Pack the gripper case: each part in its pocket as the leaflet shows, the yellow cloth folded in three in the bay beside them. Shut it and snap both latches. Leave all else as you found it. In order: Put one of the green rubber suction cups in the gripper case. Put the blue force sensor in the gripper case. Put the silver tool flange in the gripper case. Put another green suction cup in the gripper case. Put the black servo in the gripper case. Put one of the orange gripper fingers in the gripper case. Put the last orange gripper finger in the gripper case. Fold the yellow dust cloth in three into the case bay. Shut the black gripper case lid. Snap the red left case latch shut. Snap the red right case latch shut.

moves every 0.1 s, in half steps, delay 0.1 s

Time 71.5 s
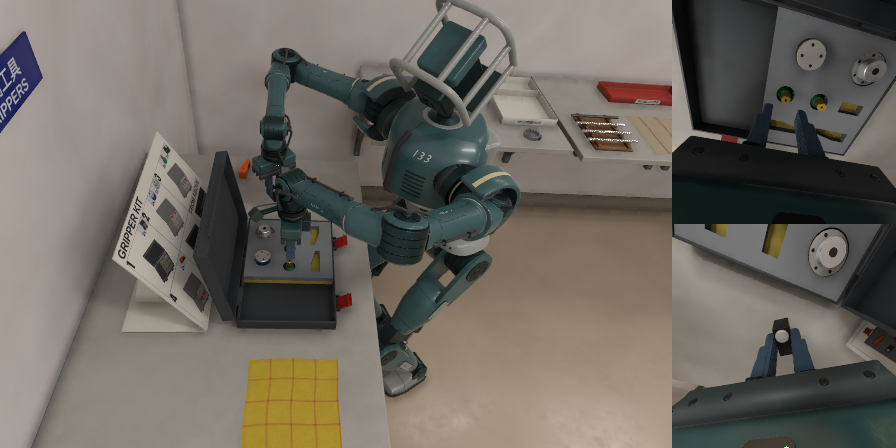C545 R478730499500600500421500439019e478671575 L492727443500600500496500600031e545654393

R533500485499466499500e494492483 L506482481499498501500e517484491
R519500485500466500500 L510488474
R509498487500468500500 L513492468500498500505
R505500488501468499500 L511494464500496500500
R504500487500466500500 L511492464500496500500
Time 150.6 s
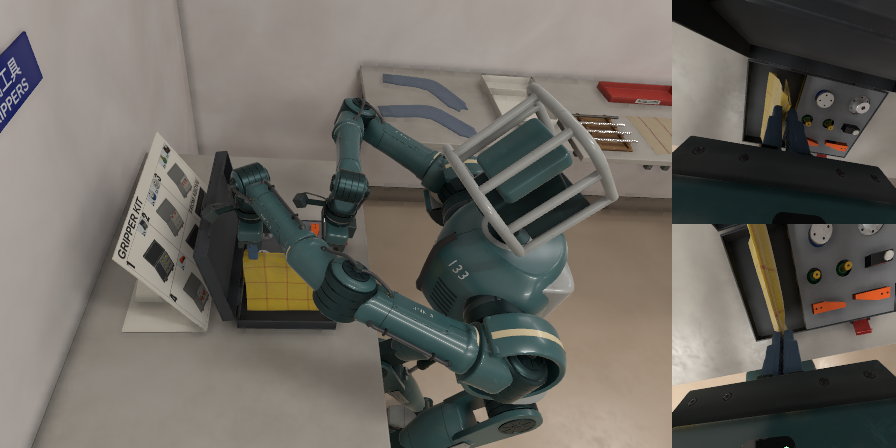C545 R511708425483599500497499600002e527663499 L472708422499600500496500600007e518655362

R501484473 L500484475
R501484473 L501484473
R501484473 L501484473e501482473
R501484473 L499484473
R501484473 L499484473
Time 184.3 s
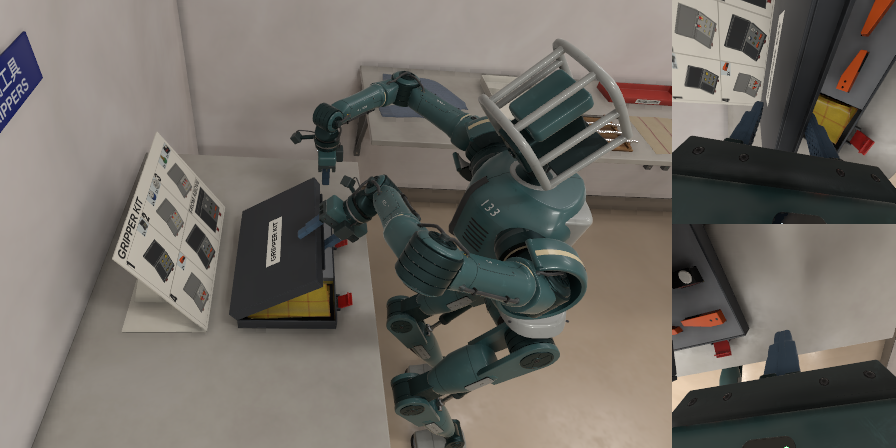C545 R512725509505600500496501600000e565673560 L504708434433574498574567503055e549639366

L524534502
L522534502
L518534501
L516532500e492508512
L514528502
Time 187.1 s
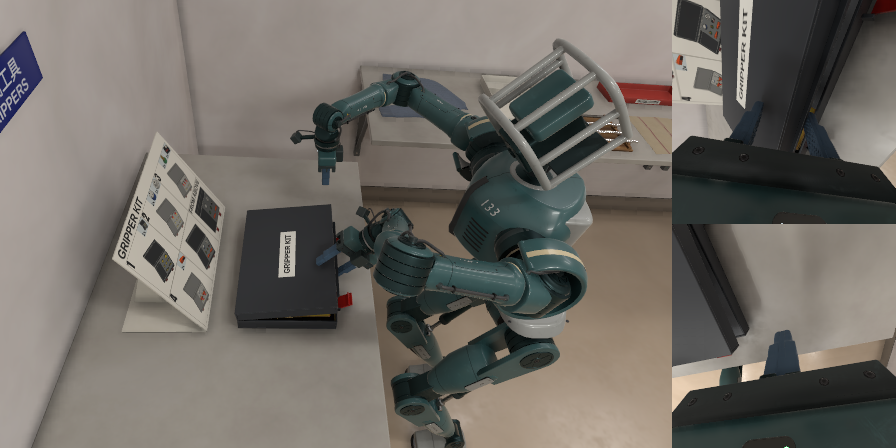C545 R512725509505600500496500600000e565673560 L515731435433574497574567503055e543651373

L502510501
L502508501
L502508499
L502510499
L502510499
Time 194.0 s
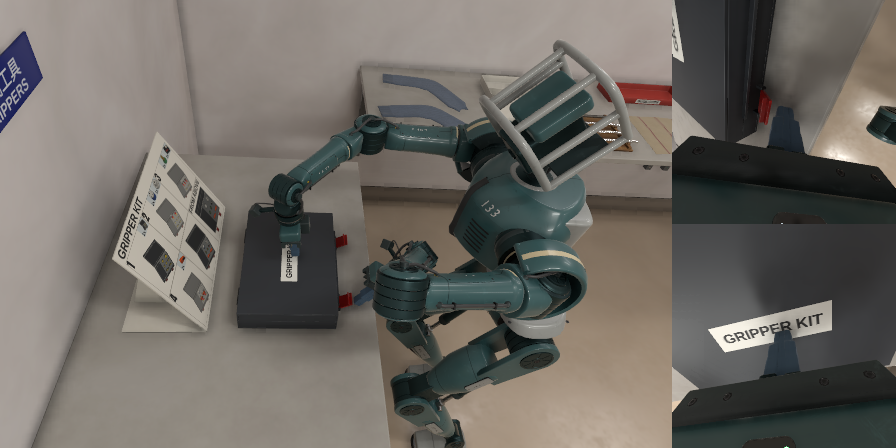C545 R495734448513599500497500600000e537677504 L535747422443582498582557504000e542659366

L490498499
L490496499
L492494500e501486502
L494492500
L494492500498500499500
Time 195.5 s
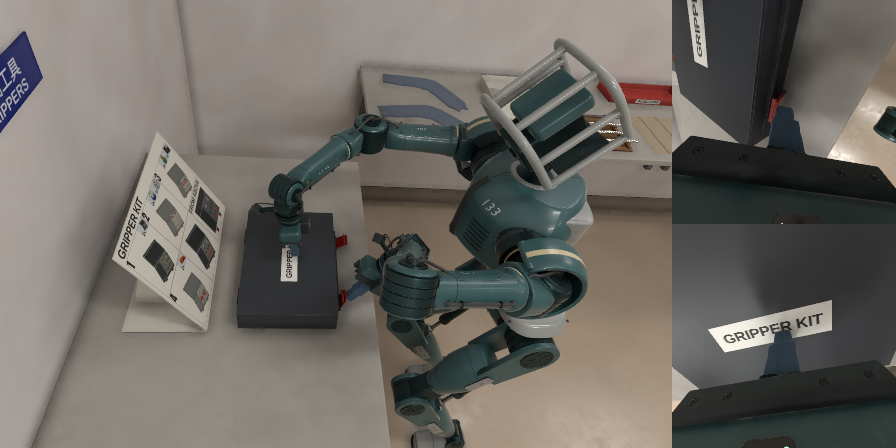C545 R495734448513599500497500600000e537677504 L529741422443582498582557503000e544654363

L487500501
L487500501
L490500499
L490500499
L490500499
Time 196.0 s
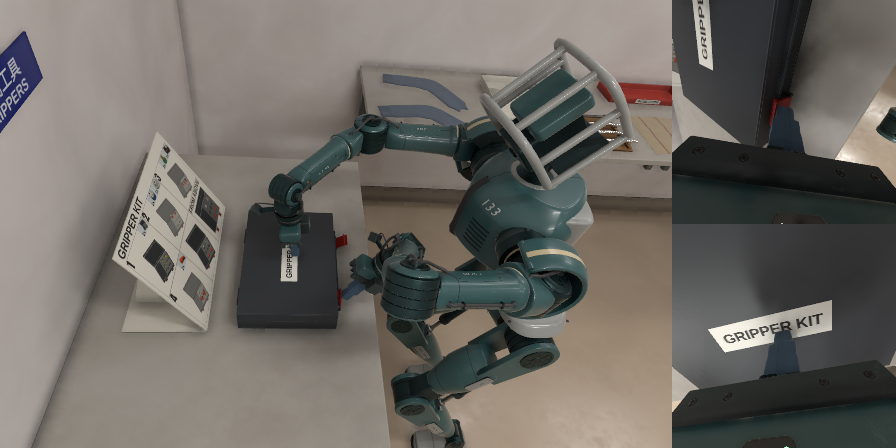C545 R495734448513599500497500600000e537677504 L527741422443582498582557503000e544653363

hold
L490500499
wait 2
L496500499
L504502501
L517502507
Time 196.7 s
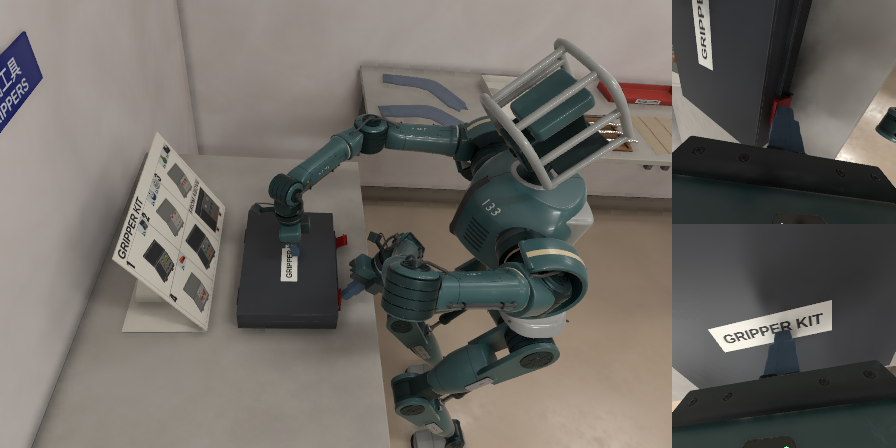C545 R495734448513599500497500600000e537677504 L527741422443582498582557504000e544653362

L527504514501500502500
L524506527
L516508540
L509508550
L504508553e488508561
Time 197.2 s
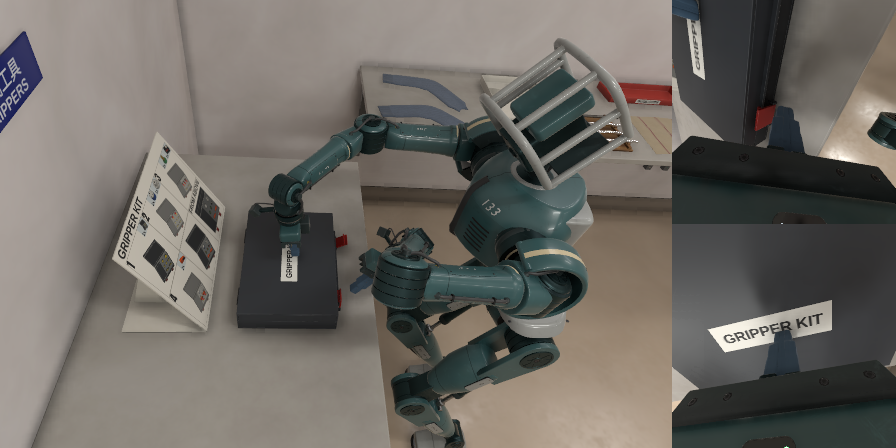C545 R495734448513599500497500600000e537677504 L533742429442581498581558504000e542656370

L502506554
L504506555500500500500
L506506555
L506506555
L506506555
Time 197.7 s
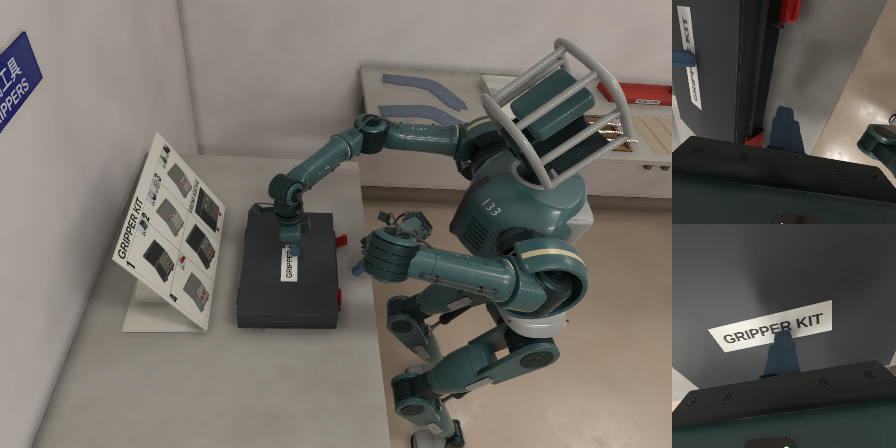C545 R495734448513599500497500600000e537676504 L534743444442581498581558504000e539659386

L506504555
L504504555
L499506556e507510552
L497508557
L495510557
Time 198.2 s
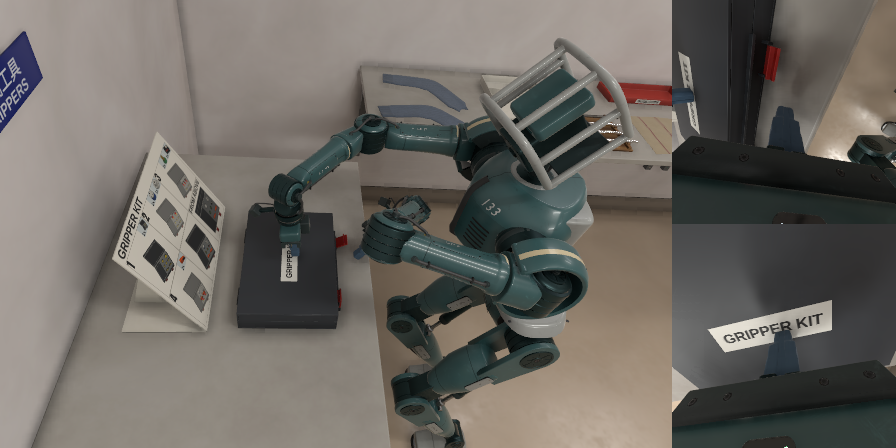C545 R495734448513599500497500600000e537677504 L535745460442581498581558504000e539663400

L491508549
L489506541
L492504529
L495502519
L497502510
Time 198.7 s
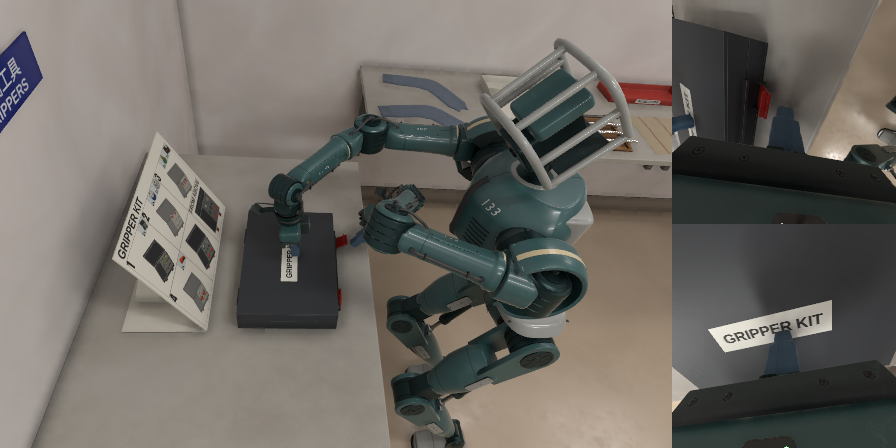C545 R495734448513599500497500600000e537677504 L534746471442581498581558504000e541667410

L497502503
hold
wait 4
L496502499
hold
hold
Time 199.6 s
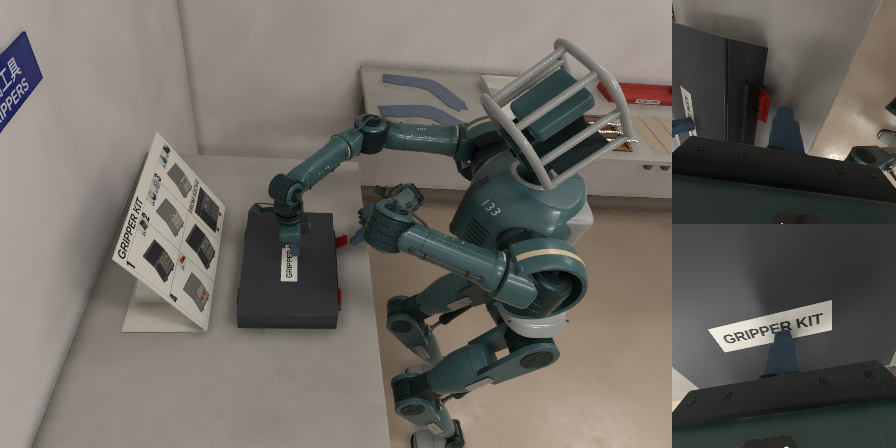C545 R495734448513599500497500600000e537677504 L533746472442581498581558504000e541667410

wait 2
L496502499
L494502500
L492502500
L492502500499500498500
L490500499
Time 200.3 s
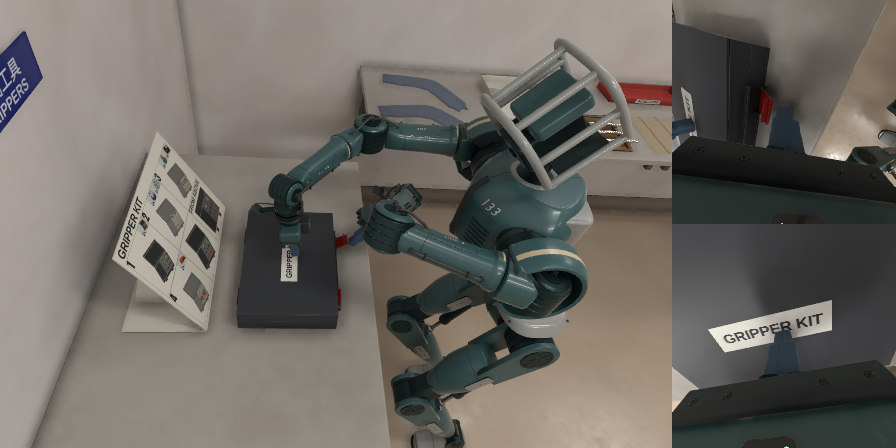C545 R495734448513599500497500600000e537677504 L532747472442581498581558504000e541667410

L487498501
L490496499
L492494498
L494494498
L494492500
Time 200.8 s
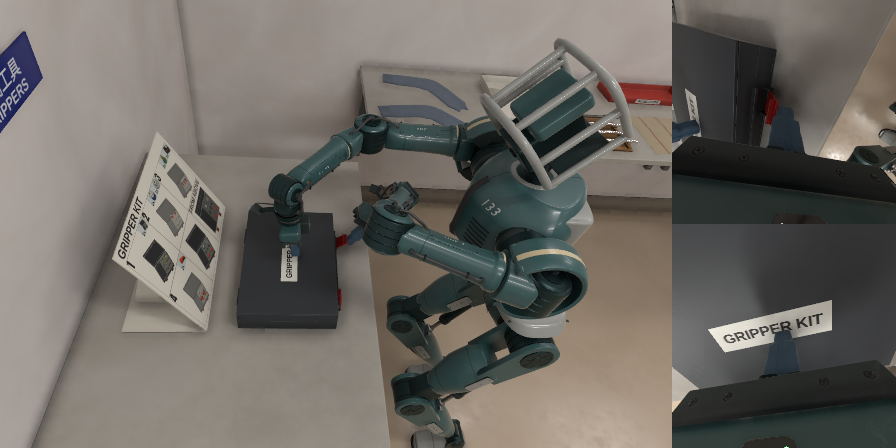C545 R495734448513599500497500600000e537677504 L530745472443582497582558504000e541667409

L492492500
L490492499
L490494499
L492494500
L490494499
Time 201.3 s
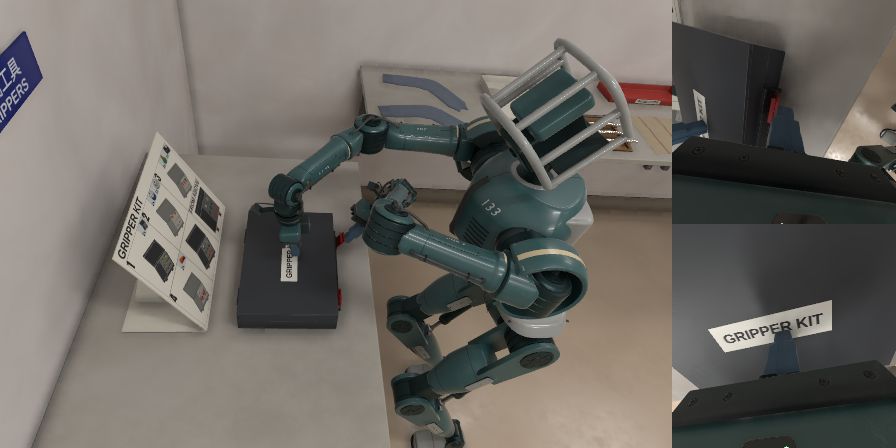C545 R495734448513599500497500600000e537677504 L528743471443582497582558504000e541665408

L487494501
L487496501
L488496499e502490499
L488498499
L490500499
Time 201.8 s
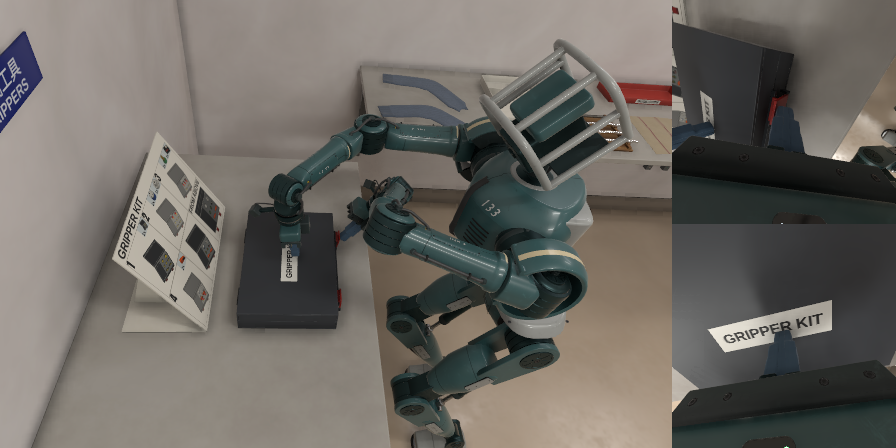C545 R495734448513599500497500600000e537677504 L525741471442582497582558504000e541664407

L487500501
L488500499
L488502499
L486502498
hold
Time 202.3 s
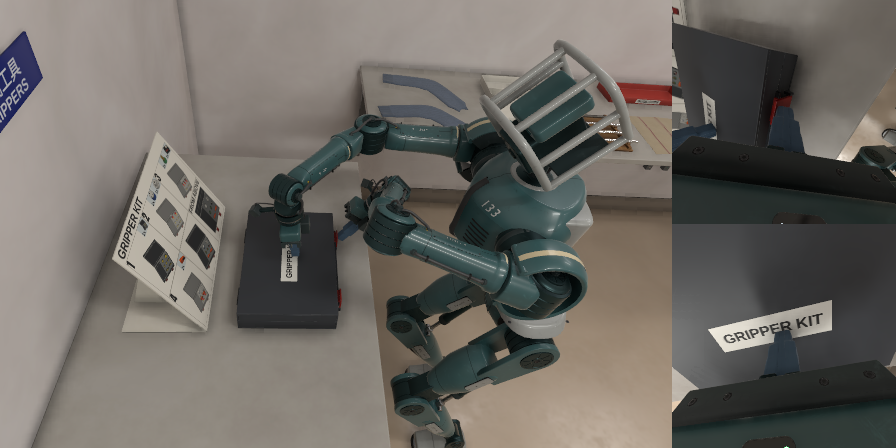C545 R495734448513599500497500600000e537677504 L524741471443582498582557503000e541664406

L486502498499500502500
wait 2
R502514501 L494498498
R501506502 L503494497
R503492505 L517490492
R502476509501500498514 L528486489501500502514
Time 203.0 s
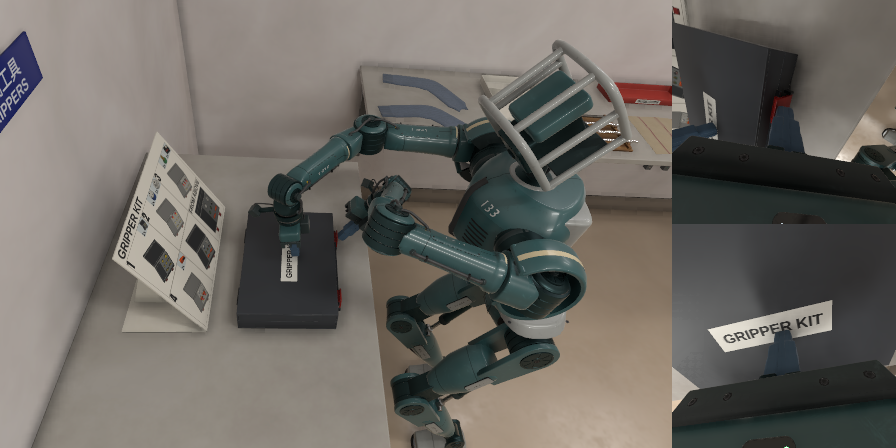C545 R495734448514599501496500600000e537677504 L525740471443582497582557503000e541663406

R499462512501500498507 L532482480500500500508
R497460518500500500514 L529476469501500496513
R496466528 L519472460502500494500
R500472539499500502522 L512468456500498494513
R500476546 L511468453498498491500
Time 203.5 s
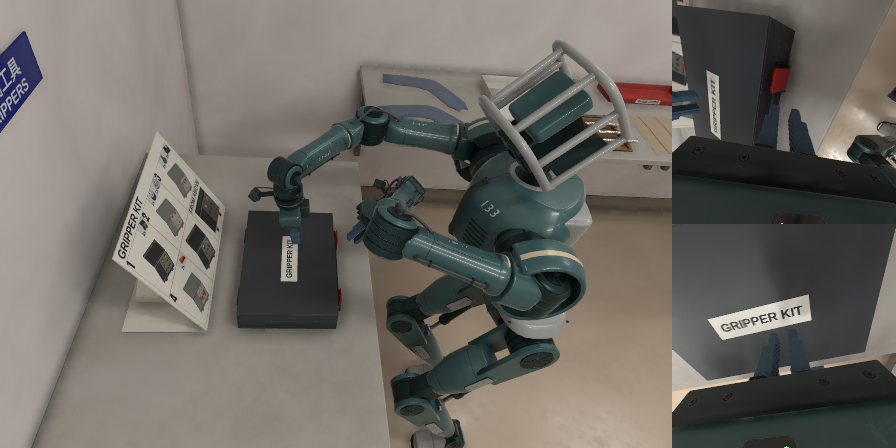C545 R495725454514599501497500600018e538673508 L532734463445583499583555504019e540659399

R501478548499500502516 L509468453498500491509e501472444
R502480546501500502500 L507468450500500492500
R501480548501500504514 L505468450500500492510
R503480549 L502472447500500492500
R507482550499500502513 L498476446500500492513
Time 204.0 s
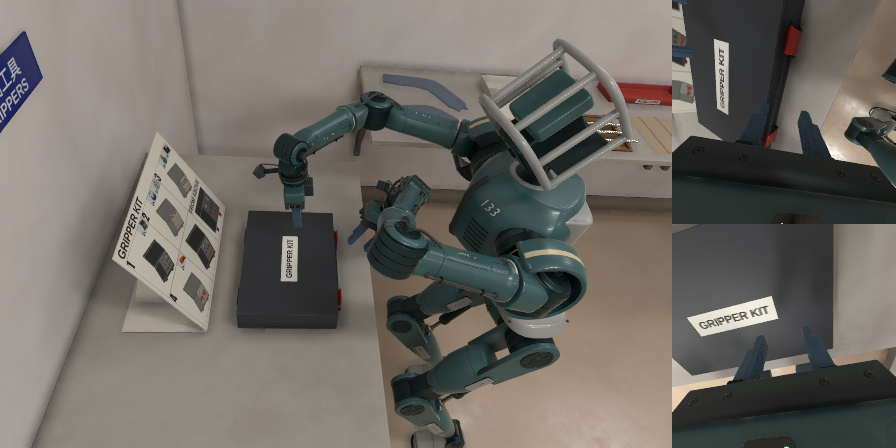C545 R495718467511599501497500600049e540669520 L534724449452587498587548504041e541652383

R512486549499500504500 L496480445500500492500
R514488549501500504512 L496482445500500492514
R516490548 L497484443498500491500e520490435
R518494548499500502511 L497484443499498489514
R518494548499500504500 L497484443501498490500
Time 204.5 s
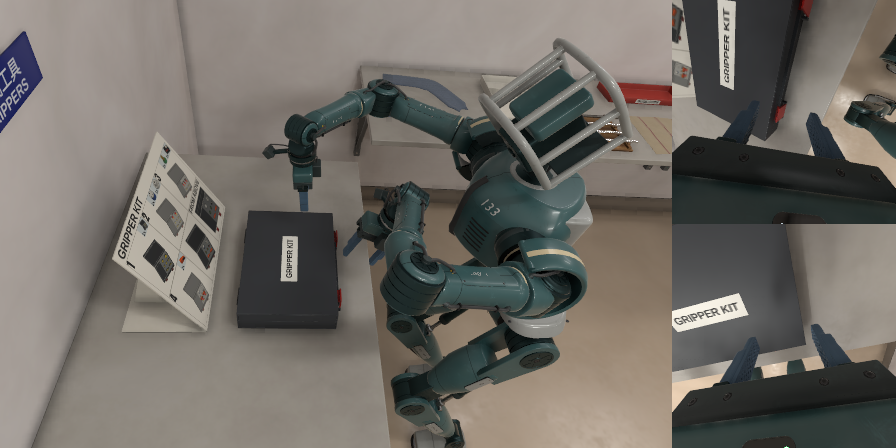C545 R499715480508600501497500600074e545667534 L533719433459591499591541504068e545650364

R517494550501500504511 L494484445500500492514
R519492551 L495482443500500492500
R519494551499500502511 L497482441500500492514
R519494551499500502500 L497482441500500492500
R517494550501500504508 L494482445498500491511
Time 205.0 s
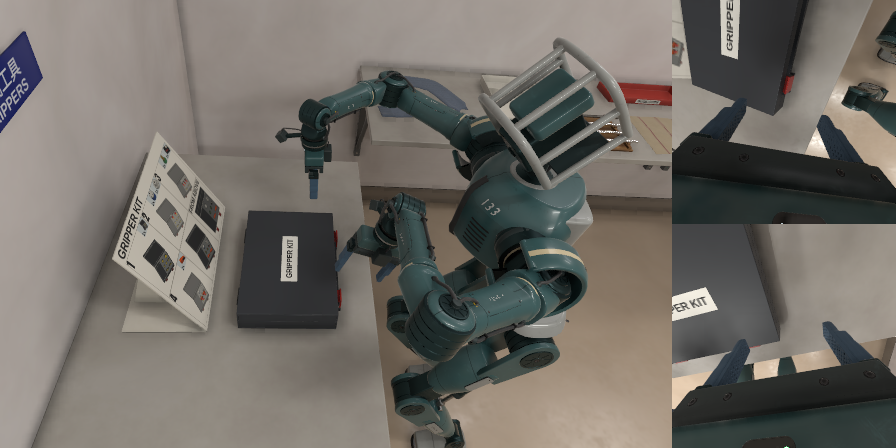C545 R504713495504600500497500600100e553667547 L532714417467594499594533504099e554651345

R513494543 L495486451498500491500
R511494534499500502503 L496488460500500494503e532500467
R508496523 L498490470
R506496516 L499492481501498498500
R502498509
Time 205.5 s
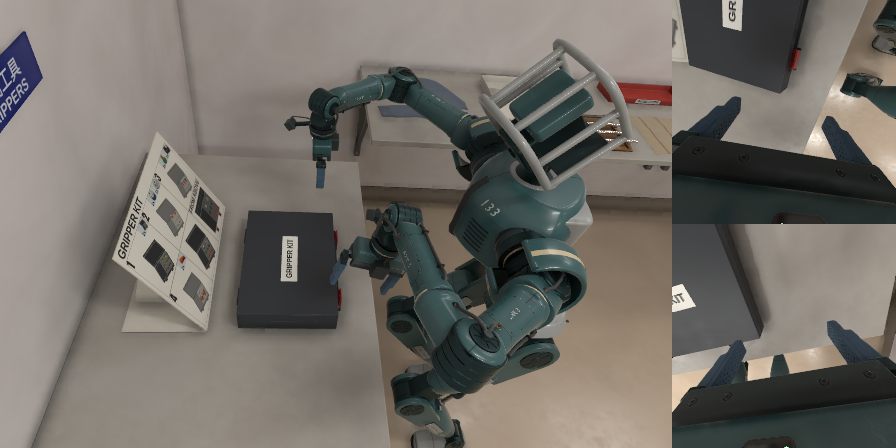C545 R507712504502600500497500600110e560668555 L531710406472596499596528504110e563652334

L499500498
hold
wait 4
L501500502
hold
hold
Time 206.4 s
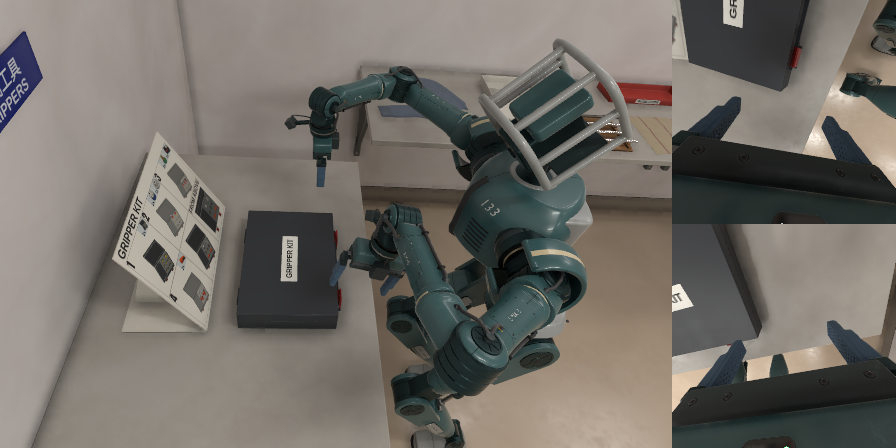C545 R507711505502600500497500600110e561668556 L531710406473596499596527505110e564652333

hold
hold
hold
hold
hold
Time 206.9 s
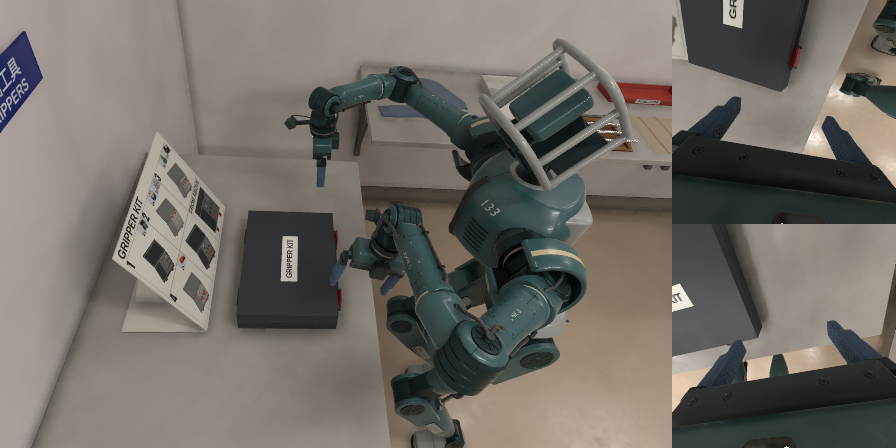C545 R507711505502600500497500600110e561668556 L531710406473596499596527505110e563652333

hold
hold
hold
hold
hold
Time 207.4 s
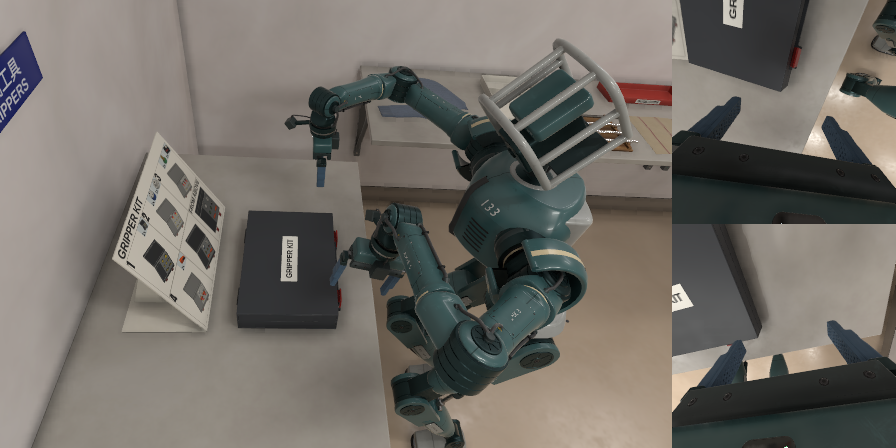C545 R507711505502600500497500600110e561668556 L531710406473596499596527505110e563652333

done
